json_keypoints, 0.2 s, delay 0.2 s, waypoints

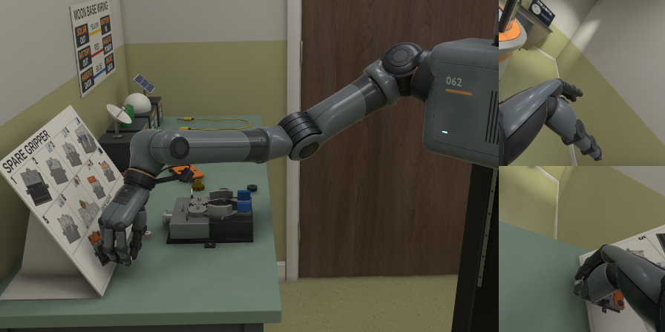R 757 -366 859, 5 -1 -100, 94 33 4, 6, tips 17 34 123, 24 57 125, 6 56 125, -13 41 62. L 447 286 1120, 70 -68 -21, -69 -72 3, 96, tips 17 13 122, 29 -106 123, 6 -107 125, -18 -107 121. Camera 1203 530 1396, -61 -72 -34, -76 65 -2
{"right": {"points": [751.2, -364.6, 979.2, 744.4, -370.2, 858.7, 769.3, -361.6, 859.8], "thumb": [17.0, 33.5, 123.3], "index": [24.4, 56.6, 124.6], "middle": [5.6, 56.1, 124.5], "ring": [-13.2, 40.7, 61.7]}, "left": {"points": [362.0, 367.0, 1145.1, 406.7, 243.5, 1122.0, 486.5, 327.6, 1118.3], "thumb": [16.9, 12.6, 122.0], "index": [29.1, -106.0, 123.5], "middle": [5.6, -106.9, 124.6], "ring": [-18.0, -107.0, 121.0]}}

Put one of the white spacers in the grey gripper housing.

{"right": {"points": [667.7, -366.7, 1008.2, 698.1, -377.4, 892.2, 716.8, -374.9, 898.6], "thumb": [17.8, 44.4, 120.3], "index": [24.4, 50.7, 122.7], "middle": [5.6, 52.1, 123.1], "ring": [-13.3, 40.7, 58.1]}, "left": {"points": [361.3, 366.7, 1145.5, 405.6, 243.1, 1122.5, 485.7, 327.0, 1118.9]}}
